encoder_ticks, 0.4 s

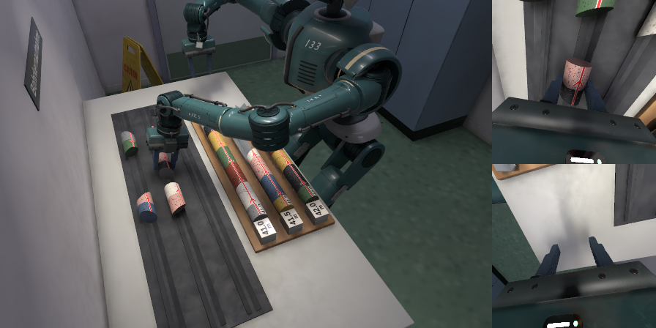R joints 113 79 -107 127 -84 91 -43, 343 -318 108, 1 0 -100, 100 1 1, 56. L joints 90 13 -99 74 78 -74 -27, 577 35 29, 27 0 -96, -96 -1 -27, 41. Torso joints 309. Base. Camera 626 800 732, -27 -66 -70, -92 39 -1
3330,2942,829,3496,1096,3082,1562,56,3067,2200,922,2885,2938,1208,1745,41,309,0,0,2048

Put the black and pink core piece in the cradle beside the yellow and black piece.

3331,2942,830,3497,1096,3083,1562,56,3098,2207,949,2902,2963,1169,1744,32,309,0,0,2048
